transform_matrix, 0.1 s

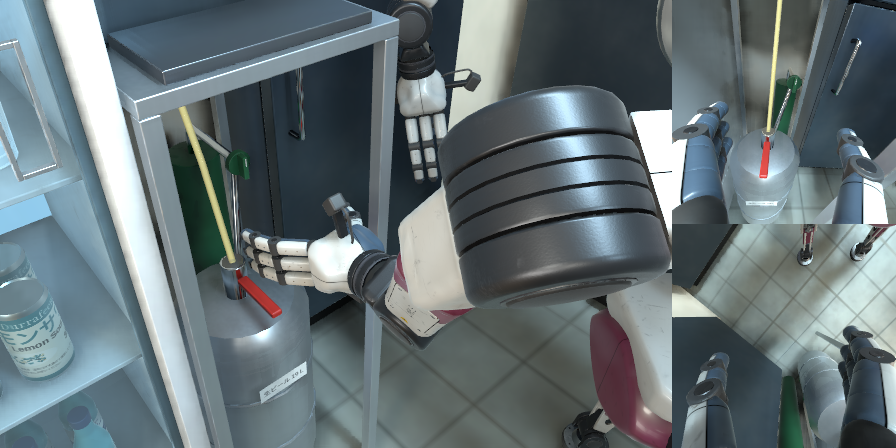R 542 -305 654, -23 0 -97, 0 100 0, 126, tips 0 -75 145, 23 74 147, 0 74 147, -23 74 147. L 732 -13 694, 65 -74 -19, -74 -67 6, 126, tips 0 73 146, 23 -70 147, 0 -72 147, -23 -70 147. Camera 622 587 1175, 8 -78 -62, -100 -9 -1
right matrix: -0.974 0.000 -0.228 0.542 0.000 1.000 -0.002 -0.305 0.228 -0.002 -0.974 0.654; gripper: 0.126; thumb: 0.000 -0.075 0.145; index: 0.023 0.074 0.147; middle: 0.000 0.074 0.147; ring: -0.023 0.074 0.147
left matrix: 0.169 -0.739 0.652 0.732 -0.099 -0.671 -0.735 -0.013 0.981 0.059 -0.186 0.694; gripper: 0.126; thumb: 0.000 0.073 0.146; index: 0.023 -0.070 0.147; middle: 0.000 -0.072 0.147; ring: -0.023 -0.070 0.147

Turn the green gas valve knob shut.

right matrix: -0.974 -0.001 -0.226 0.542 0.000 1.000 -0.002 -0.305 0.226 -0.002 -0.974 0.654
left matrix: 0.138 -0.746 0.651 0.718 -0.155 -0.666 -0.730 0.011 0.978 0.000 -0.207 0.698; thumb: 0.000 0.076 0.145; index: 0.023 -0.074 0.147; middle: 0.000 -0.074 0.147; ring: -0.023 -0.074 0.146
